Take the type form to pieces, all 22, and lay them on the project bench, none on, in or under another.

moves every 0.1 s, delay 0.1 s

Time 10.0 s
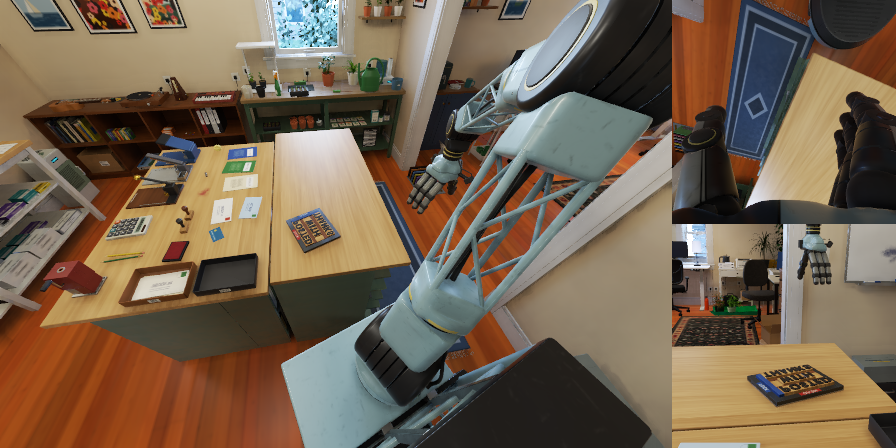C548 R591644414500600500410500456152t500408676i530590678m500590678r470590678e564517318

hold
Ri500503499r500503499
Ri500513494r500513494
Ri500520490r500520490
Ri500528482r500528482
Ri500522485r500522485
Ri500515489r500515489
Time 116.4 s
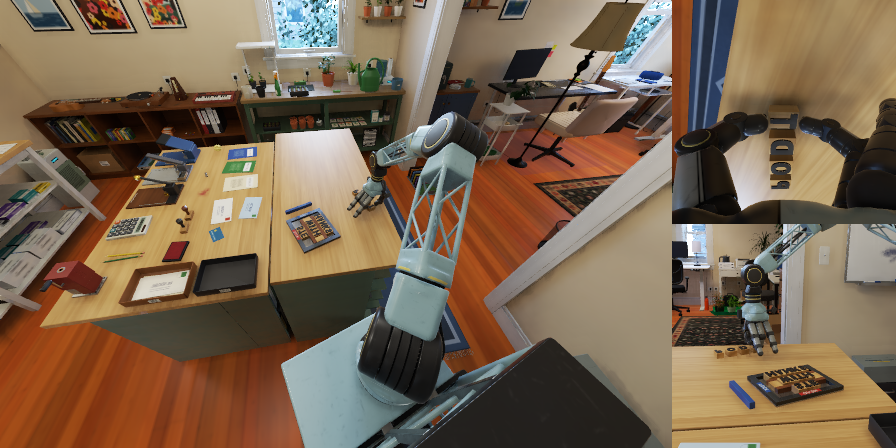C548 R545708471496600497412495452038t500468658i530623658m500529660r470622659e569572382

hold
Rr500505496
Ri500504497
Rr500503497
R500496500i500504497
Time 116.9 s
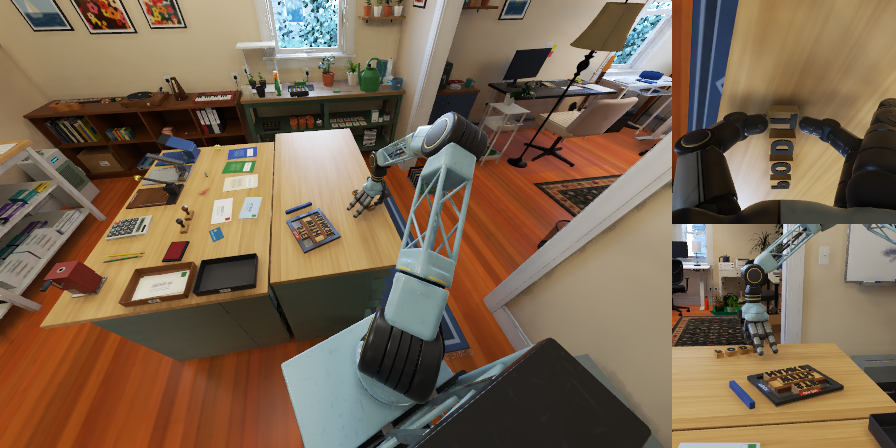C548 R545708471496600497412495452038t500468658i530623659m500529660r470625657e569572382

R500492500i500501499
R500487500
R498485499
R492486498i500502498
R484490496
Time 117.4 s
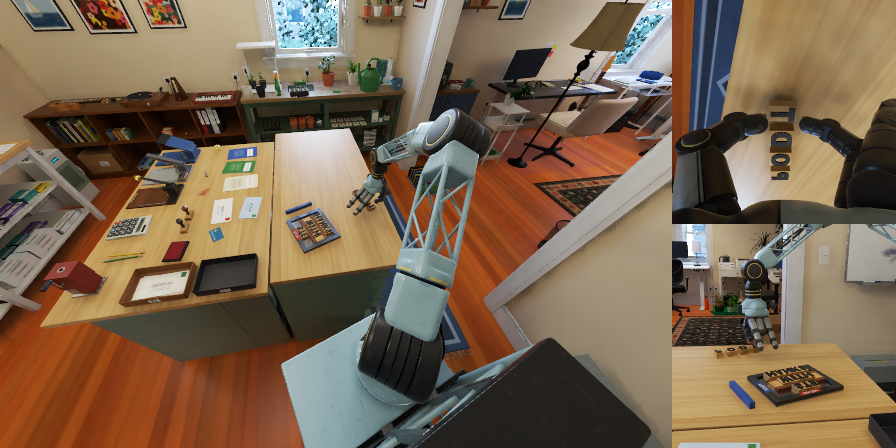C548 R544703471496600498412495452038t500468658i530623659m500529660r470625657e569569380

R474493493
R466493491
R459495489e484491500
R453498488
R452500488500500501500
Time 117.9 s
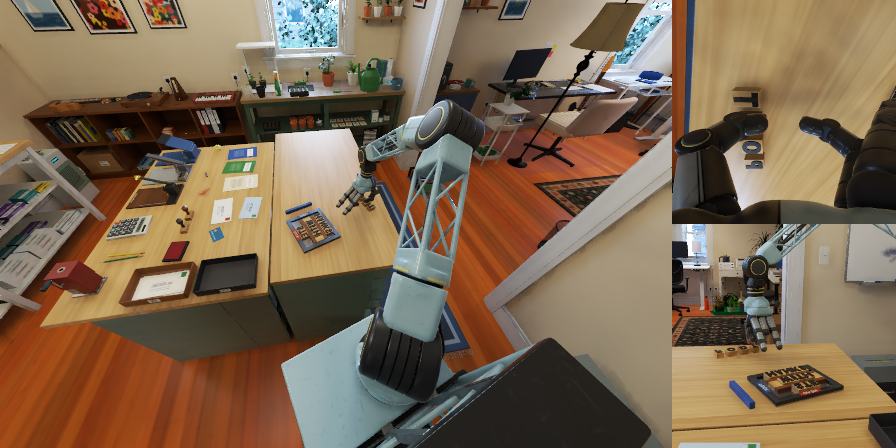C548 R529700468496600497412495452038t500468658i530623659m500529660r470625657e563564380

R451499488
R452500487
R452501487
R451500488
R451499488
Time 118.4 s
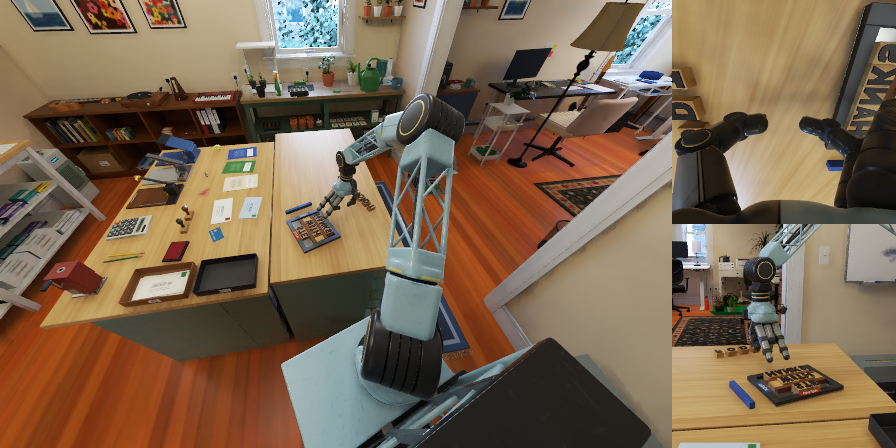C548 R504700462495600498412495452038t500468658i530623659m500529660r470625657e551561381

R451499487
R451499487
R455501489
R460504490
R470507493
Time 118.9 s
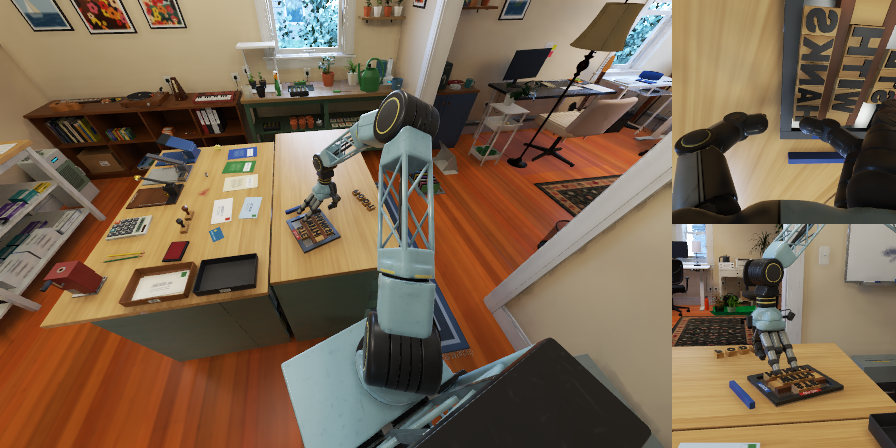C548 R481700456495600498412495452038t500468658i530623659m500530660r470625657e536560383

R478507495
R490508497
R497510499
R501511500
R500509501
